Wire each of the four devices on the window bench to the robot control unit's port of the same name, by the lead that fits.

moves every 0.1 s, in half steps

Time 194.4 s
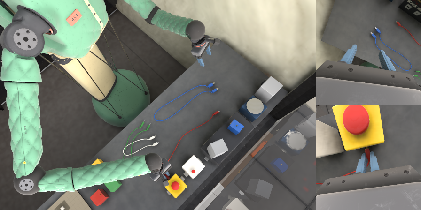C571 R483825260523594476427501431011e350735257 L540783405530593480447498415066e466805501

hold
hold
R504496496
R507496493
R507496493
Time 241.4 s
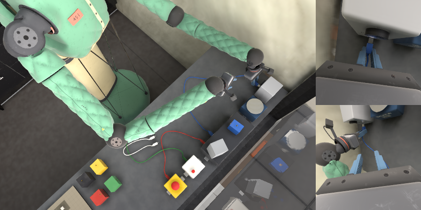C571 R573792375556574537457564436036e426769305 L611825386524593473428498431015e498784479

L500496497
L503496494
L506496491
L507496490
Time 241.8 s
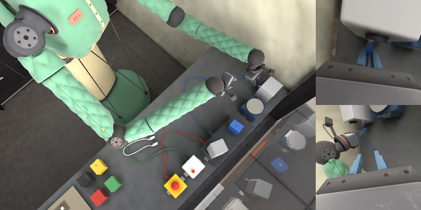C571 R573792375556574537457564436036e426769305 L613825385524593472428498431015e499783478

L506494491
L501496496
hold
hold
L501496496
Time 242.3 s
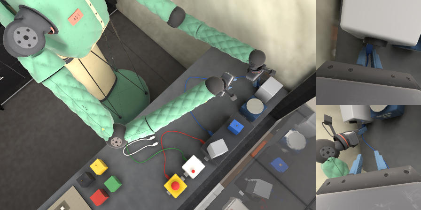C571 R573792375556574537457564436036e426769305 L613825385524593473428498431015e499782477

L506496491
L508496489
L508496489
hold
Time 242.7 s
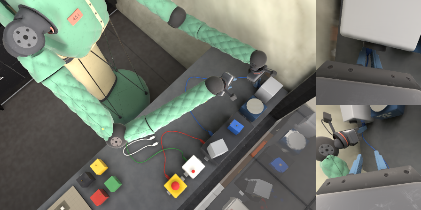C571 R573792375556574537457564436036e426769305 L615825383523593473428498431015e501781475

hold
hold
hold
L497496500
L494496503
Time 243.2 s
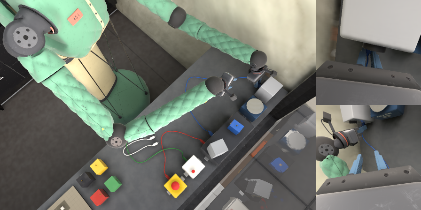C571 R573792375556574537457564436036e426769306 L615825383524593473428498431015e501781475

R497496500
hold
hold
R474498489497494503495 L493496501500500500517
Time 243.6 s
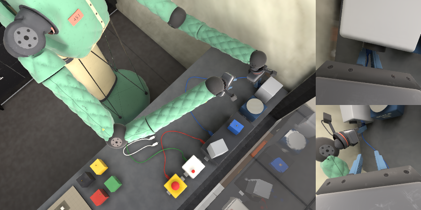C571 R573792375556574537457564436036e426769305 L615825383524593472428498431015e500782475

R450502474494486506500
R427504454490478510500
R415506447489474511500 L493492501
R406510439487470513500e460468441 L493478504
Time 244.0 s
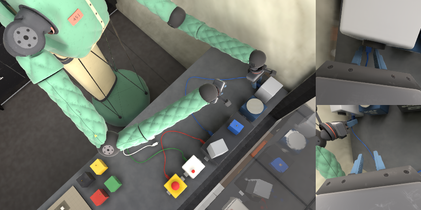C571 R558794366545580539464557426031e418765296 L614824384524593472428498431032e500782476

R405516440487468513500e458468442 L489462509
R403516436485468513500 L486448514
R403518439485470513500 L485446516
R403518439485470513500 L486450514
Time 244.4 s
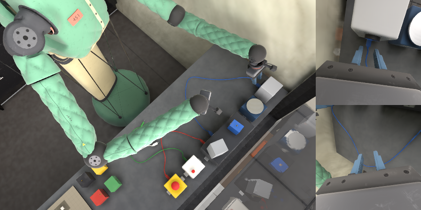C571 R538797353529587539477546414031e407759283 L611814386524593473428498431032e500783479

R405522440483470512500 L487462510
R406522439483468512500 L493476507
R406524436482468510500
R406526436483470509500
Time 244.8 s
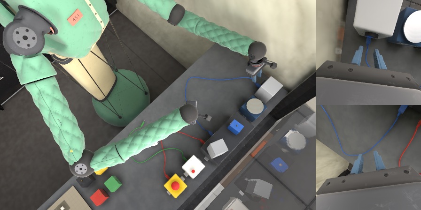C571 R519803340516593532495533406031e395753274 L610811387524593473428498431032e500783481

R407530437483470509500e453470465
R409530439482472507500
R409530439480472506500
R409532439480472506500
